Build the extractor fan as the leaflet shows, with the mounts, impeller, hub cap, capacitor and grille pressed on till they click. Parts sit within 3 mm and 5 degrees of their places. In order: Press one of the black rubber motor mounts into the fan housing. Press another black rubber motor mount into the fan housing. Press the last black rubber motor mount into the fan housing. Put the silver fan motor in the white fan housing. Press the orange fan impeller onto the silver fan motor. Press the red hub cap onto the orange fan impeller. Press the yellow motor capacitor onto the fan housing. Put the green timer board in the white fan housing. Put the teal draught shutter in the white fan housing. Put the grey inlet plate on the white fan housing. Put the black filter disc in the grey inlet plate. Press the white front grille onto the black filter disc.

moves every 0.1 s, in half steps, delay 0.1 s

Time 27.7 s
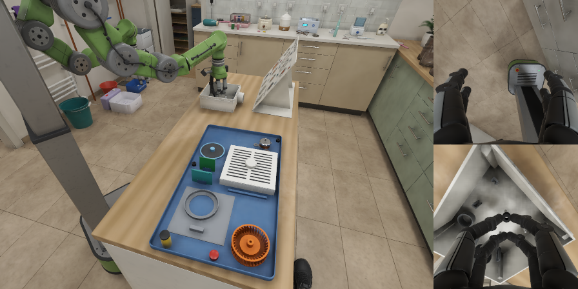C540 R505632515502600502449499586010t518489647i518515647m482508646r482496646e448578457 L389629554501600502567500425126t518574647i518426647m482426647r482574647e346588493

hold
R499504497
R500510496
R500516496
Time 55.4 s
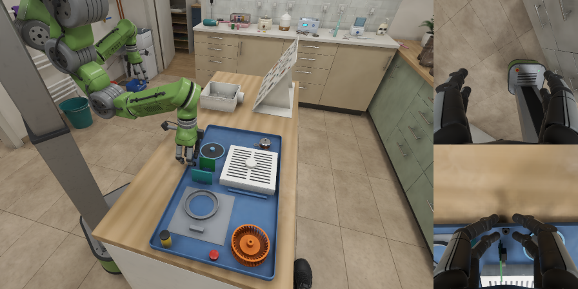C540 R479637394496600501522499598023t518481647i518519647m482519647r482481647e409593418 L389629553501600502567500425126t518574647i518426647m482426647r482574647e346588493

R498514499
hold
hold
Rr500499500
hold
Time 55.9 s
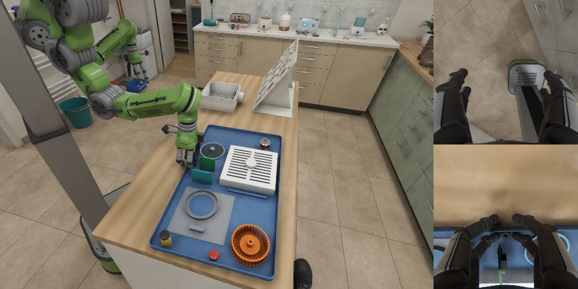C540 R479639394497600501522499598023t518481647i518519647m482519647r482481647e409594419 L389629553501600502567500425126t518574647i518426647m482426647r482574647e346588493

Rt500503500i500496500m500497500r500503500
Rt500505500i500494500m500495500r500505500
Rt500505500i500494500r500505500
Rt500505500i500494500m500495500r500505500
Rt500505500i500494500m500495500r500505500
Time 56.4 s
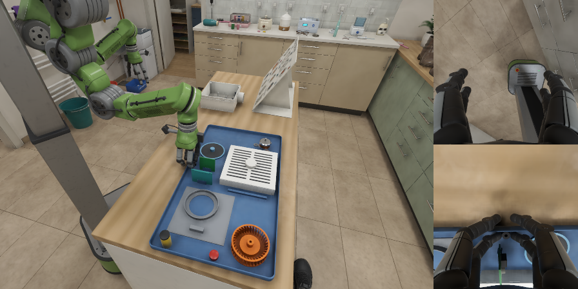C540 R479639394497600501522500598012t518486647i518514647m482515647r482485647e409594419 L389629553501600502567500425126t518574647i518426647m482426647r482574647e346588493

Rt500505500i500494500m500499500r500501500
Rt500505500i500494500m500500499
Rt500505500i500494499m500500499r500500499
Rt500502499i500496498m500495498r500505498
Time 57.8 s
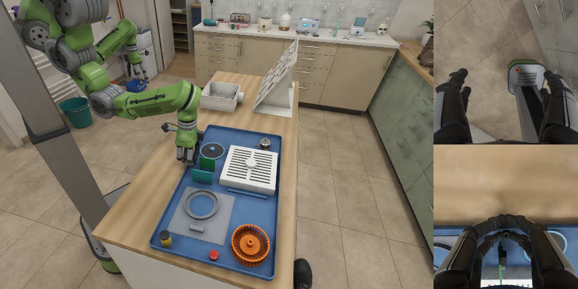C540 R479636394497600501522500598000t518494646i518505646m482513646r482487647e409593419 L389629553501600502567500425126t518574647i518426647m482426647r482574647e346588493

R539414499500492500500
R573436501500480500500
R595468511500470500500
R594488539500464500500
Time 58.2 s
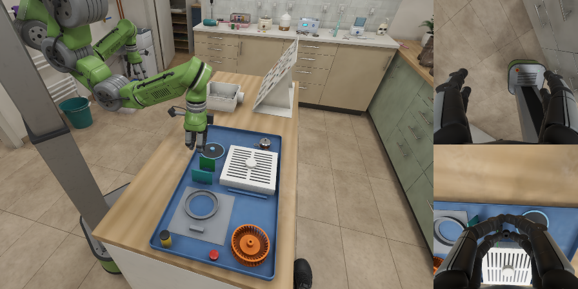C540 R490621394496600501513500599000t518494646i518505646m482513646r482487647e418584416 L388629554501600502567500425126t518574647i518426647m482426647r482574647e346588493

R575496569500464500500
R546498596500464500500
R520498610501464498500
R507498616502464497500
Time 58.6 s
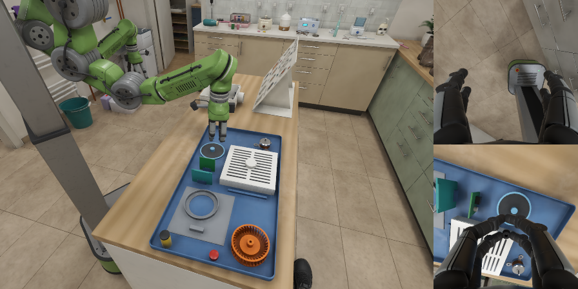C540 R504621409495600499487500599000t518494646i518505646m482513646r482487647e431581416 L389629553501600502567501425126t518574647i518426647m482426647r482574647e346588493

R501498617501464498500
R501500617501464498500
R498500618503462499500
R497500617503462499500
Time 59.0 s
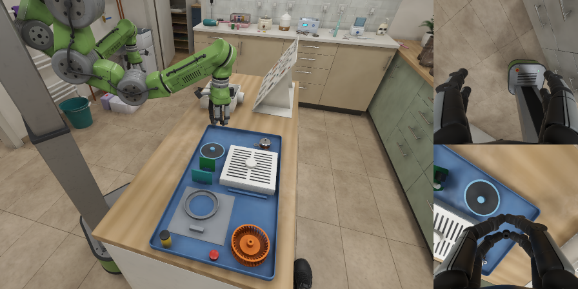C540 R505620437496600498459501591000t518494646i518505646m482513646r482487647e433581423 L389629554501600502567500425126t518574647i518426647m482426647r482574647e346588493

R495500615503464499500
R495502615503464499500
R496500614502464501500
R496500614502464501500
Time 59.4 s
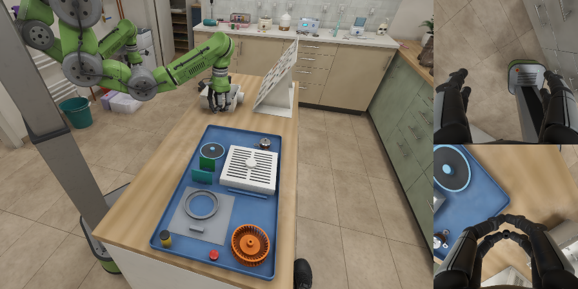C540 R504621458497600497440500580000t518494646i518505646m482513646r482487647e436581429 L389629553501600502567501425126t518574647i518426647m482426647r482574647e346588493

R495500615503464499500
R495498615503464499500
R495498615503464499500
R497498617503464499500
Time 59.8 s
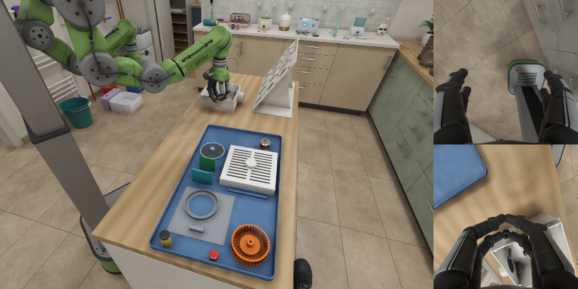C540 R504621485497600496420500559000t518494646i518505646m482513646r482487647e444578443 L389629554501600502567500425126t518574647i518426647m482426647r482574647e346588493

R495500615503464499500
R495498615504464498500
R494502613504464498500
R496518607503466499500
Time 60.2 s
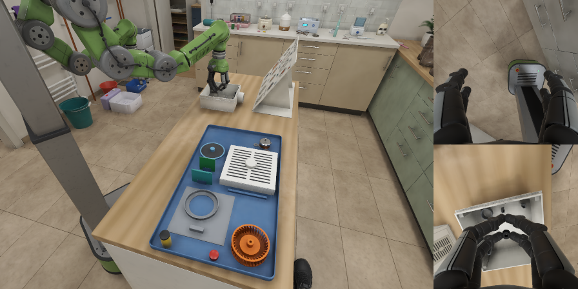C540 R503621507498600496408499540000t518494646i518505646m482513646r482487647e448575453 L389629554501600502567500425126t518574647i518426647m482426647r482574647e346588493

R496538595501472498500
R496554562504484498500
R498556529504494498500
R500538504
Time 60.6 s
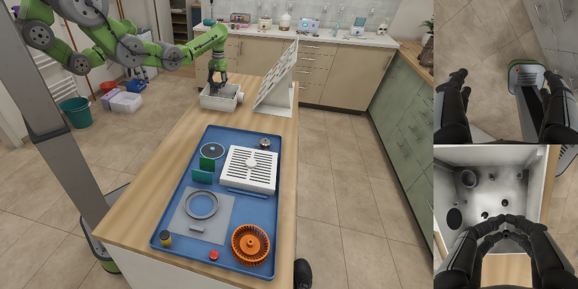C540 R502631524498600495403499524000t518494646i518505646m482513646r482487647e452571466 L389629554501600502567500425126t518574647i518426647m482426647r482574647e346588493

hold
hold
hold
hold
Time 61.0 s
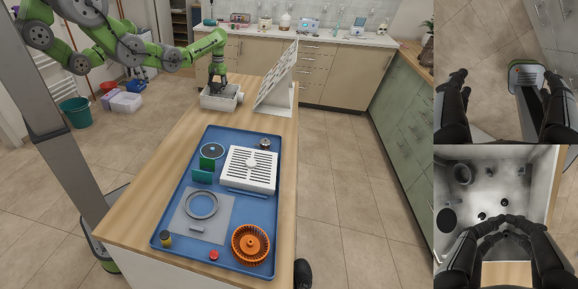C540 R502632524499600496403500524000t518494646i518505646m482513646r482487647e452572466 L388629553501600502567500425126t518574647i518426647m482426647r482574647e345588493

R500504500
R503506499
hold
hold
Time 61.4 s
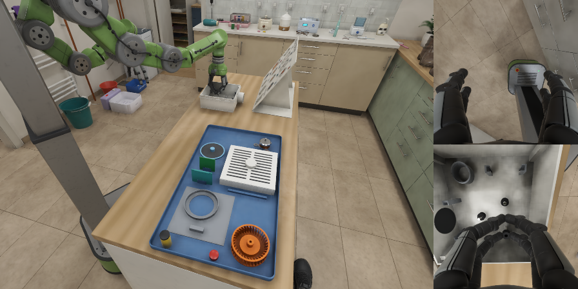C540 R503633524499600496403500524000t518494646i518505646m482513646r482487647e452572466 L389629554501600502567500425126t518574647i518426647m482426647r482574647e346588493

hold
R499506497
R499516497
R498526496
R499528497
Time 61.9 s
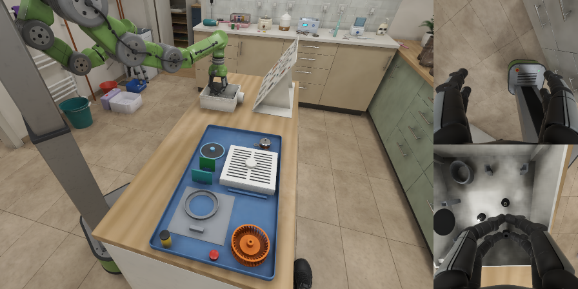C540 R503635524499600496403500524000t518494646i518505646m482513646r482487647e452572466 L388629554501600502567500425126t518574647i518426647m482426647r482574647e346588493

R499520497
hold
hold
hold
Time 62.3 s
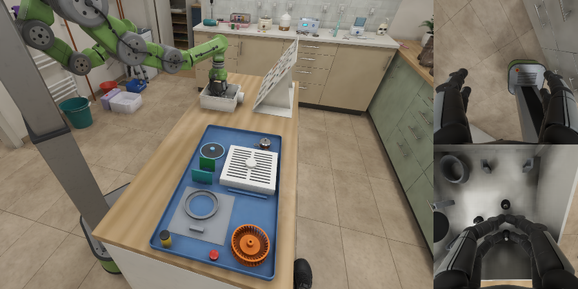C540 R503639524499600496403500524000t518494646i518505646m482513646r482487647e452573466 L389629554501600502567500425126t518574647i518426647m482426647r482574647e346588493

hold
hold
Rt500504497i500492495m500488495r500512495
Rt500497499i500502499m500496498r500504498
Rt500491501i500511501m500503500r500497500
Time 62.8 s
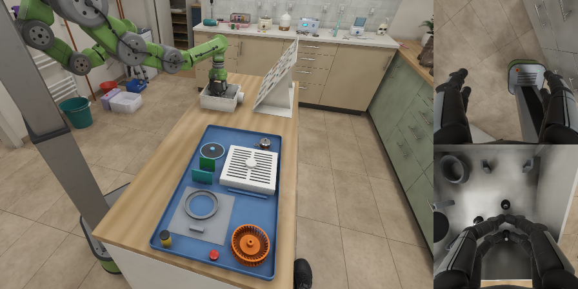C540 R503639524499600496403500524000t518492645i518505645m482514646r482487647e452573466 L389629554501600502567500425126t518574647i518426647m482426647r482574647e346588493

Rt500490501i500512501m500504500r500495500
Ri500510501m500504500r500495500
Rr500497500
Rm500503500r500499500
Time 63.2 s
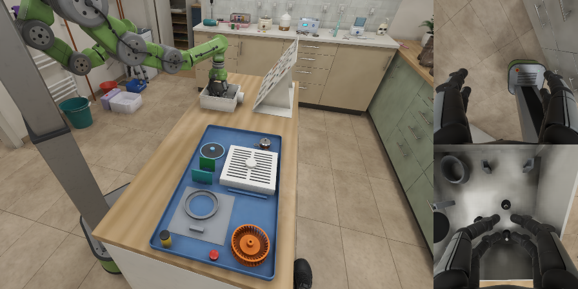C540 R503639524499600496403500524018t518483646i518516646m482517646r482482647e452573466 L389629554501600502567500425126t518574647i518426647m482426647r482574647e346588493

hold
R496490500
R496482500
R497482501
Rm500500501
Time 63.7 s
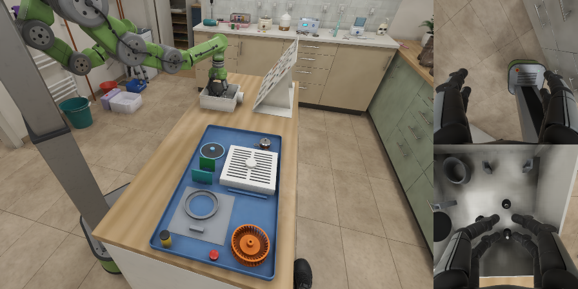C540 R503637524499600496403500524019t518483646i518518646m482519646r482482647e452573466 L389629554501600502567500425126t518574647i518426647m482426647r482574647e346588493

hold
R499498497m500499500
Rt500501500m500498499r500501500
Rt500504500i500496500m500494499r500505500
Rt500504500
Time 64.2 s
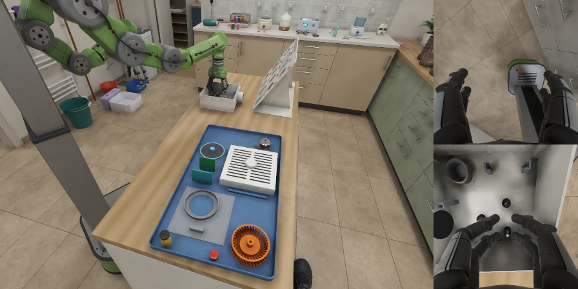C540 R503637524499600496403500524019t518483646i518518646m482518647r482482647e452573466 L389629554501600502567500425126t518574647i518426647m482426647r482574647e346588493

Rt500504500i500496500m500495500r500505500
Rt500501500i500499500m500499500r500502499
Rt500504499i500493498m500494498r500507498
Rt500508497i500489495m500489495r500512495
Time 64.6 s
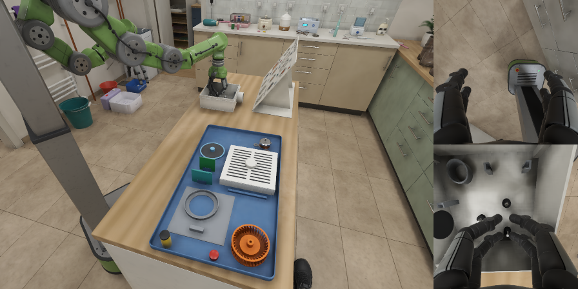C540 R503637524499600496403500524011t518487646i518514646m482514646r482488646e452573466 L388629554501600502567500425126t518574647i518426647m482426647r482574647e346588493

Rt500509497i500488495m500487495r500512495
Ri500491497m500489496r500510496
R499502497t500495502i500506504m500502502r500496502
R499510497t500495502r500495502
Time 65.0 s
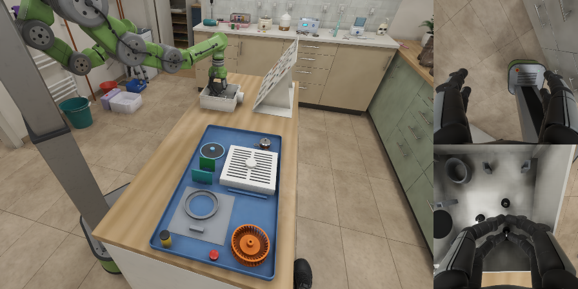C540 R503637524499600496403500524000t518493645i518506644m482510645r482492645e452573466 L389629554501600502567500425126t518574647i518426647m482426647r482574647e346588493

R498512496m500502502r500494503
Rm500501501r500497502
R499500497r500499500
R499492497r500501499
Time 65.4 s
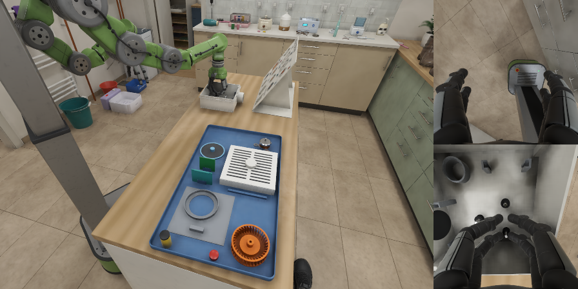C540 R503638524499600497403500524007t518489646i518511647m482511646r482487648e452573466 L388629554501600502567500425126t518574647i518426647m482426647r482574647e346588493

R499488497m500502501
Rr500501500
Rm500500499
R497498498m500499499
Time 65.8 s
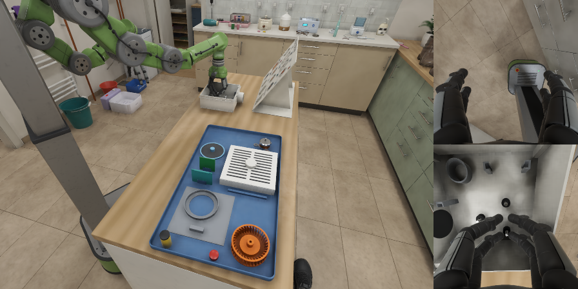C540 R503636524499600496403500524007t518488646i518512647m482513647r482488647e452573466 L389629554501600502567500425126t518574647i518426647m482426647r482574647e346588493

hold
hold
Rt500496500i500504500m500504500r500496500
Rt500495500i500505500m500505500r500495500
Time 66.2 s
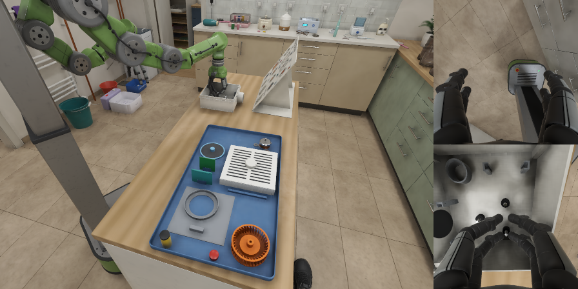C540 R503636524499600496403500524008t518488647i518512647m482512646r482488647e452572466 L388629554501600502567500425126t518574647i518426647m482426647r482574647e346588493

Rr500495500
Rt500498500
R499490494
R502464489m500501500
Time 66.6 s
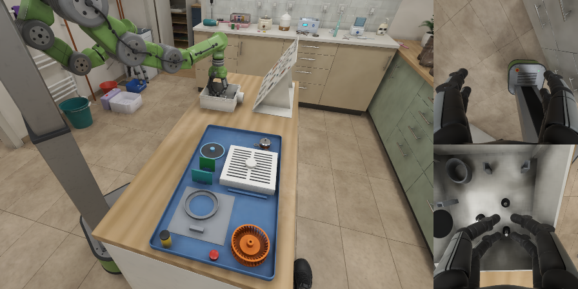C540 R503636524499600496403500524017t518483647i518516647m482516646r482483647e452573466 L389629554501600502567500425126t518574647i518426647m482426647r482574647e346588493

R509442475500496500500
R526436445500486500500
R537446417500476500500
R545458400502470501500
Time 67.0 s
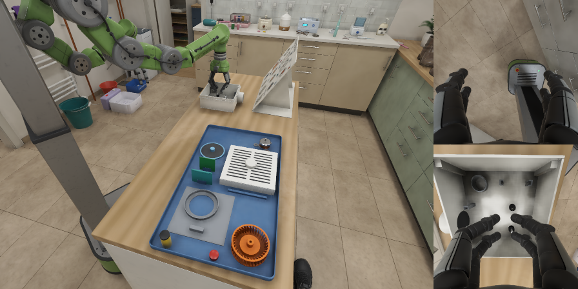C540 R507624514500600497401500516017t518483647i518517647m482517646r482483647e452573460 L388629554501600501567500425126t518574647i518426647m482426647r482574647e346588493

R548470395500468500500
R549478394499468502500
R549484394499468502500
R550490392500470500500
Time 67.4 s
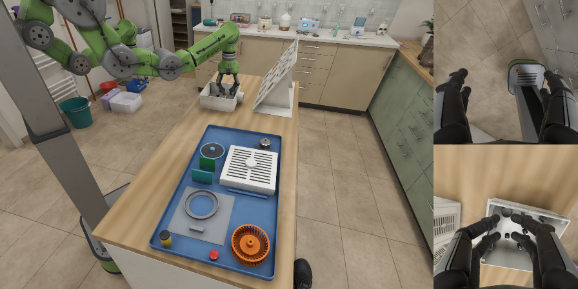C540 R517619493500600498400500493017t518483647i518517647m482517646r482483647e455573449 L389629553501600502567500425126t518574647i518426647m482426647r482574647e346588493

R550494392500470500500
R547496393500470500500
R547498393500468500500
R547498393498468499500
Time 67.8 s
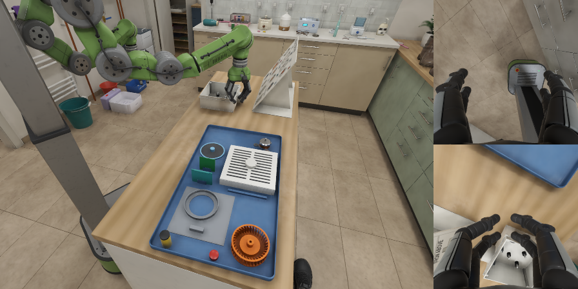C540 R526619471500600499404500471017t518483647i518517647m482517646r482483647e457572439 L389629553501600502567500425126t518574647i518426647m482426647r482574647e346588493

R549500394498470499500
R549500394500470500500
R548506395500470500500
R548508395500470500500
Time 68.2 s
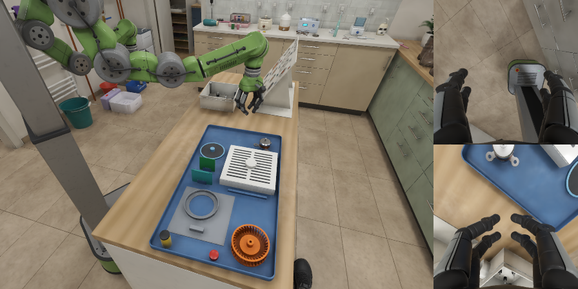C540 R535619452500600499411499454017t518483647i518517647m482517646r482483647e461570432 L389629553501600502567500425126t518574647i518426647m482426647r482574647e346588493

R546512394500470500500
R544514393501468498500
R541518403501472498500
R531524425499480497500
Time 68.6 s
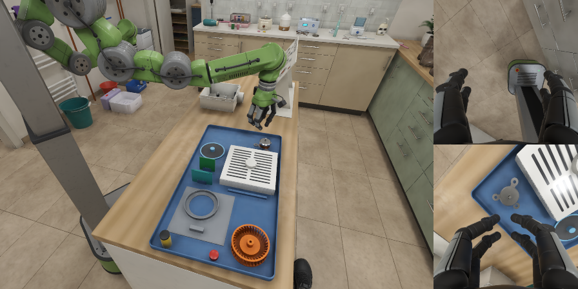C540 R546623428499600500425499434017t518483647i518517647m482517646r482483647e470566421 L389629553501600502567500425126t518574647i518426647m482426647r482574647e346588493

R520526454499488497500
R507518481498494499500
hold
hold
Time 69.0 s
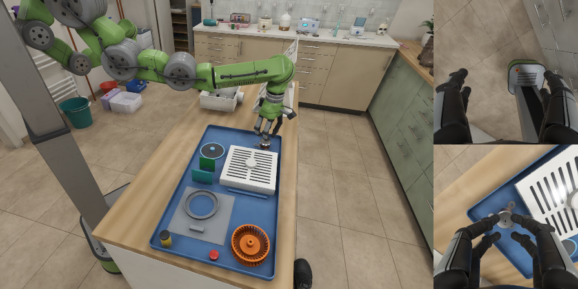C540 R549627421499600500429499429017t518483647i518517647m482517646r482483647e473566419 L389629553501600502567500425126t518574647i518426647m482426647r482574647e346588493

hold
hold
hold
hold
hold
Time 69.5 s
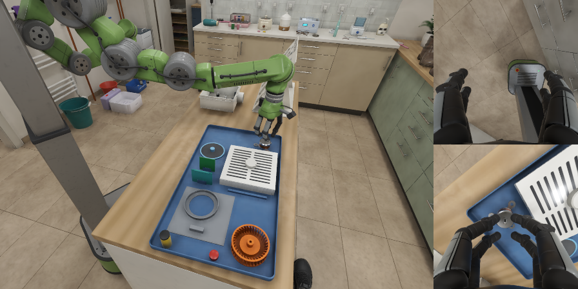C540 R549627422500600499429499429017t518483647i518517647m482517646r482483647e472566419 L389629553501600502567500425126t518574647i518426647m482426647r482574647e346588493

R496504502t500496500i500504500m500504500r500496500
R495512504t500491500i500510500m500509500r500491500
R496528502t500490500i500511500m500510500r500490500
R497538501t500493500
R497538501m500504500
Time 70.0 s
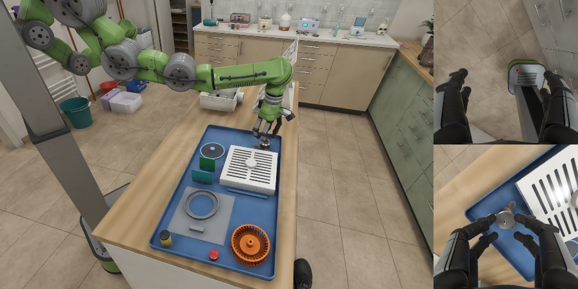C540 R548630422499600499429499429033t518475647i518524647m482524647r482476647e472567419 L389629553501600502567500425126t518574647i518426647m482426647r482574647e346588493

R497528501
R497514501
hold
R497498501
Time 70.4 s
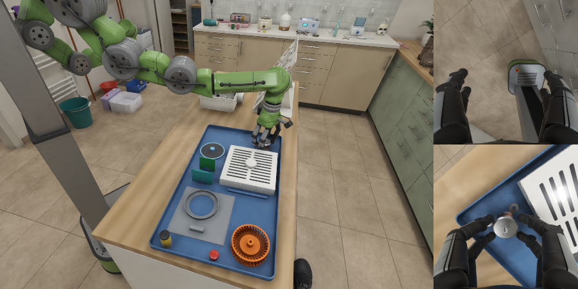C540 R548637422499600499429499429040t518472647i518528647m482528647r482472647e472569419 L389629553501600502567500425126t518574647i518426647m482426647r482574647e346588493

hold
Rt500503500i500496500m500497500r500504500
Rt500505500i500494500m500495500r500506500
Rt500505500
Rt500505500i500494500m500495500r500506500
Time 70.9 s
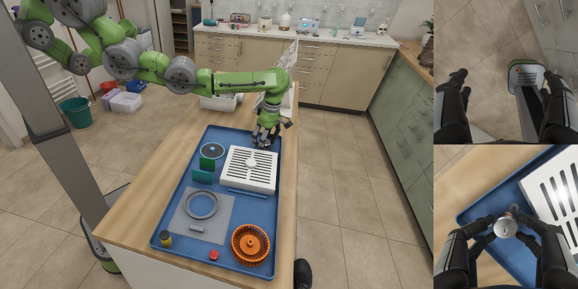C540 R548637422500600499429499429034t518475647i518525647m482526647r482475647e472569419 L389629553501600502567500425126t518574647i518426647m482426647r482574647e346588493

Rt500500499i500494500m500495500r500506500
Rt500499500i500499499m500495500r500506500
Rm500498500r500501499
Rt500507499i500490497m500494498r500508497
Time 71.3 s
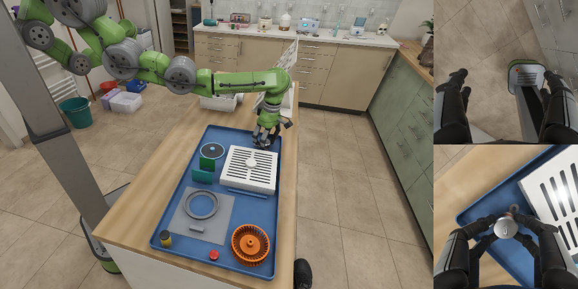C540 R548637422500600499429499429031t518476647i518523647m482520647r482480648e472569419 L389629553501600502567500425126t518574647i518426647m482426647r482574647e346588493

Rt500511497i500483495m500488495r500515494
Rt500511496i500483494m500486495r500516494
Rt500510497m500488496
hold
hold
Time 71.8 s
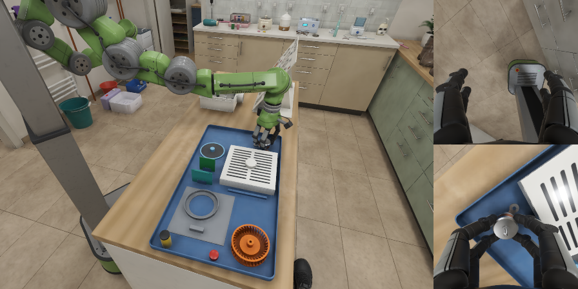C540 R548637422499600499429499429026t519479646i518521646m482517646r482482646e472569419 L389629553501600502567501425126t518574647i518426647m482426647r482574647e346588493

Ri500484495m500490497
hold
R497494501
hold
R497494501
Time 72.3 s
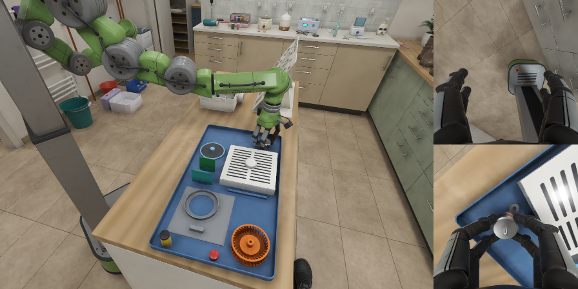C540 R548637422499600499429499429026t519479646i518521647m482517646r482482646e472569419 L389629553501600502567500425126t518574647i518426647m482426647r482574647e346588493

hold
hold
R489474517501506498500
R481450538501514498500
R468434561500520500500t499510496i500482493m500489496
